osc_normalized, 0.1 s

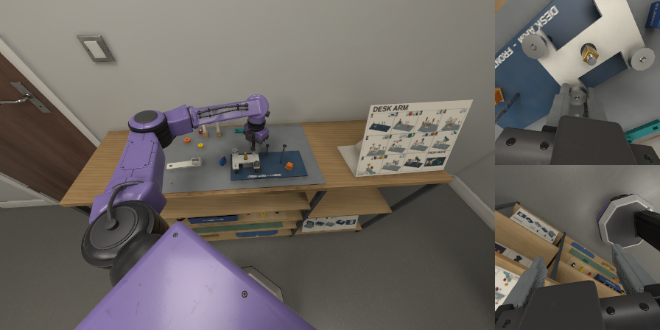R 391 -336 301, 0 0 -100, -99 10 0, 94. L 558 299 82, 0 0 -100, 14 99 0, 23. Base. Head 34 52. Camera 114 41 614, 52 35 -78, 56 -83 0

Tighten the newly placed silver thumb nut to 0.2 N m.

[0.000, 0.000, 0.000, 0.000, 0.000, 0.000, -1.00, 0.000, 0.000, 0.000, 0.000, 0.000, 0.000, 1.00, 0.000, 0.000, 0.000, 0.000, 0.000]
